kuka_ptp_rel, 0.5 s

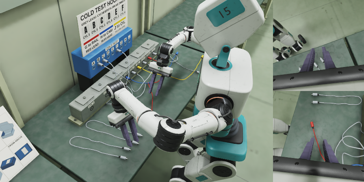R joints 72 52 -72 129 83 -72 -1, 373 -82 105, 12 44 -89, 97 -25 0, 33. L joints 129 53 -125 101 -64 105 11, 371 347 201, -32 19 -93, 50 87 0, 27. Torso joints 305. Base. Camera 185 977 1103, 19 -71 -68, -96 -28 1

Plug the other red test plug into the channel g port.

R: PTP_REL {A1 -1.41, A2 -12.47, A3 -3.12, A4 -8.70, A5 1.53, A6 -0.11, A7 -15.62}
R: GRIP(35.8)
L: PTP_REL {A1 0.06, A2 0.01, A3 0.01, A4 0.06, A5 0.03, A6 0.02, A7 0.06}
